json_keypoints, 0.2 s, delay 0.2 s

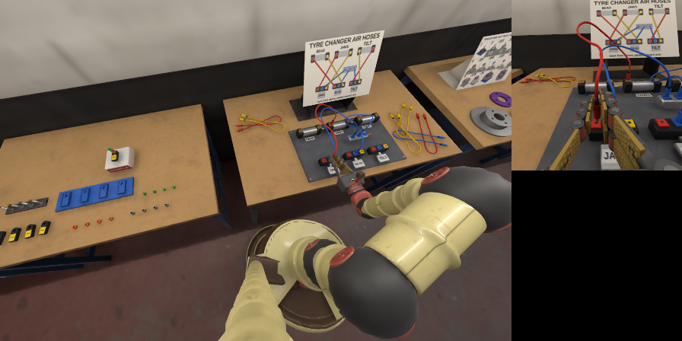R 506 -103 123, 89 41 -21, 42 -91 1, 12. Base. Camera 33 200 865, 41 8 -91, 18 -98 0
{"arm": {"points": [399.4, -151.6, 148.1, 499.5, -88.2, 123.2, 512.7, -116.8, 123.7]}, "base": [0.0, 0.0, 0.000]}

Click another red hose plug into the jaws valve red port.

{"arm": {"points": [416.5, -140.9, 121.2, 519.1, -83.0, 96.1, 527.5, -101.3, 96.4]}, "base": [0.0, -0.1, 0.000]}
